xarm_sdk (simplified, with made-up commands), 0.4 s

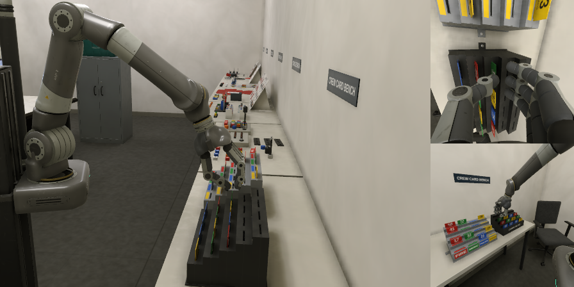R 586 -242 165, 42 -15 -89, 84 -30 45, 11, tips 0 -18 176, 30 16 178, 0 16 178, -30 16 178. Base. Camera 248 -1273 567, 26 93 -26, 97 -26 2
arm.set_servo_cartesian([586.4, -241.5, 164.8, 153.4, 0.0, 70.6])
arm.set_gripper_position(61)
arm.move_thumb(0.0, -18.3, 176.1)
arm.move_index(30.3, 16.1, 178.0)
arm.move_middle(0.0, 16.0, 178.4)
arm.move_ring(-30.3, 16.2, 177.9)
base.move(0.0, 0.0, 0.0)

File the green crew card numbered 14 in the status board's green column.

arm.set_servo_cartesian([585.0, -249.4, 133.5, 153.2, 0.2, 70.5])
arm.move_thumb(0.0, -18.2, 176.2)
arm.move_index(30.3, 15.8, 177.9)
arm.move_middle(0.0, 15.5, 178.4)
arm.move_ring(-30.3, 15.8, 177.9)
